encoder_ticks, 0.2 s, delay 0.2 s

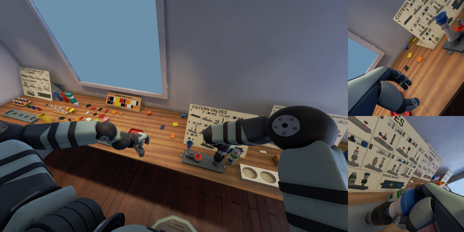R joints 122 -6 34 99 60 -3 55, 518 -141 179, 0 0 -100, 64 -77 1, 32, tips 11 17 104, 18 62 105, 3 60 104, -11 58 103. L joints 129 71 40 135 49 30 -43, 420 275 193, 0 0 -100, -100 8 0, 28, tips 13 -19 105, 20 -59 105, 5 -60 105, -8 -34 55. Torso joints 836. Base. Head 16 44. Camera 133 25 753, 69 20 -70, 28 -96 0
3433,1975,2430,3177,2731,2009,2674,32,11,17,104,18,62,105,3,60,104,-11,58,103,3510,2856,2507,3586,2605,2388,1564,28,13,-19,105,20,-59,105,5,-60,105,-8,-34,55,836,0,0,2048,2230,2548

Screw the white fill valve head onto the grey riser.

3438,1981,2426,3188,2715,2028,2653,38,12,12,104,18,67,105,3,65,104,-11,64,103,3510,2857,2507,3587,2605,2389,1564,28,12,-19,105,20,-59,105,5,-60,105,-8,-34,55,836,0,0,2048,2230,2548
